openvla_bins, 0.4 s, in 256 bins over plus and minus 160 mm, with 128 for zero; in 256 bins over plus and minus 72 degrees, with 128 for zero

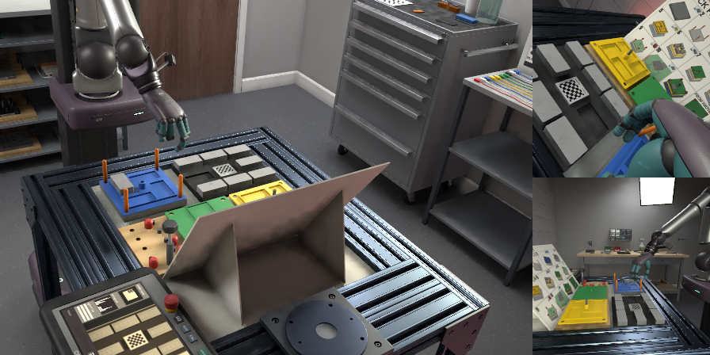R -241 -92 1399, -10 84 53, 82 38 -44, 44, tips 15 17 124, 24 76 125, 6 77 126, -10 40 66, -21 39 60. Base. Camera 1643, 9 -84 -53

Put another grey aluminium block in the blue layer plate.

142 123 141 127 145 138 117 128 128 128 128 128 128 128 128 128 128 128 128 128 128 128 128 128 128
